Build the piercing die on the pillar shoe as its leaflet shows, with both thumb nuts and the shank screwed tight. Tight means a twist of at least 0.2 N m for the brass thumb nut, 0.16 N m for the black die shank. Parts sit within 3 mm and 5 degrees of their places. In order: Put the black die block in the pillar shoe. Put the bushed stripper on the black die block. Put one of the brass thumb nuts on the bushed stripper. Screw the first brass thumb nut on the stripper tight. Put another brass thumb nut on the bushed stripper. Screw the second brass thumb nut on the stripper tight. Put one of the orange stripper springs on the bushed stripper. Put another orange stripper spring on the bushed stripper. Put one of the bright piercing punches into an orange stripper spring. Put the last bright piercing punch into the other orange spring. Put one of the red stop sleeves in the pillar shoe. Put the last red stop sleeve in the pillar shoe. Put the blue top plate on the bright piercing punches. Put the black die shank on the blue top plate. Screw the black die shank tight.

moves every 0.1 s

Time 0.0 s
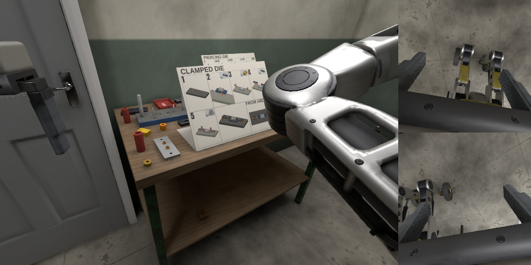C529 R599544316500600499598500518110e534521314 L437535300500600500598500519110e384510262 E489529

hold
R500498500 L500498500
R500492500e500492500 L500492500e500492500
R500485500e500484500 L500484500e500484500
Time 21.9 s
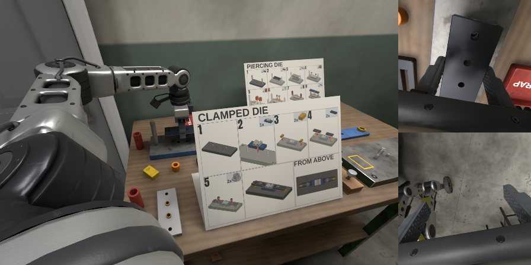C536 R620542180500600499561500420110e588519236 L483600390500600501482499598056e429533342 E552536

hold
hold
hold
L500498499499500500500
hold
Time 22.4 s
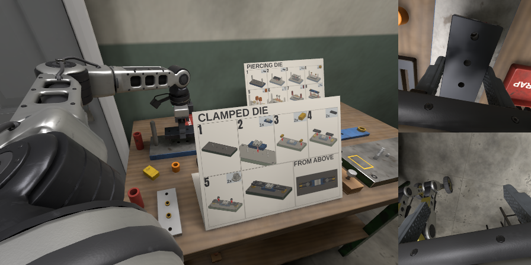C536 R620542180500600499561500420110e588519236 L483600390500600501482500598056e429533342 E552536

hold
L500499499
hold
L500499500
hold
L499500500
hold
L499501500
L500502499
hold
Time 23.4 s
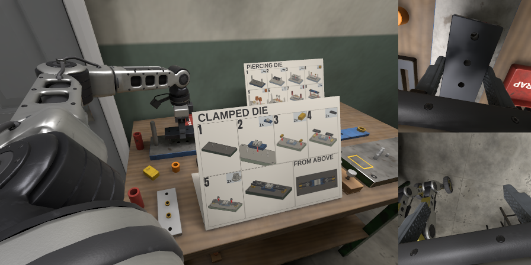C536 R620542180500600499561500420110e588519237 L483600390500600500482500598056e430533342 E552536

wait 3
L500500499
L500500500
hold
L501499499
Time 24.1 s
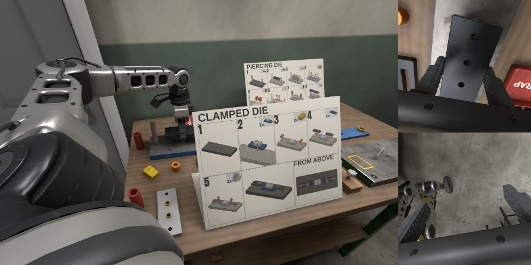C536 R620542180500600499561500420110e588519237 L483600390501600500482500598056e430533342 E552536

L501499498
L500499498
L499499499
L499498500
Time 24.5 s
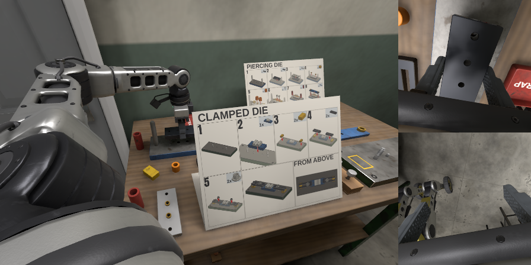C536 R620542180500600499561500420110e588519237 L483600390501600500482500598056e429533342 E552536

hold
L498499501
L498499502
L500499503
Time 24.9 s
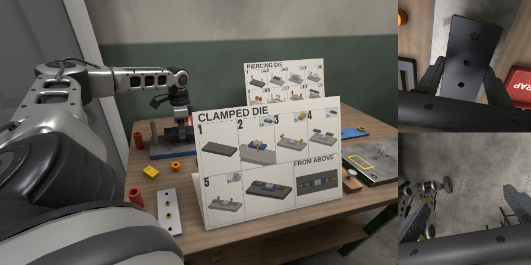C536 R620542180500600499561500420110e588519236 L483600390500600499482501598056e429533342 E552536

L502497500
L502497500501500499500
L501498500500500499500
L501499500
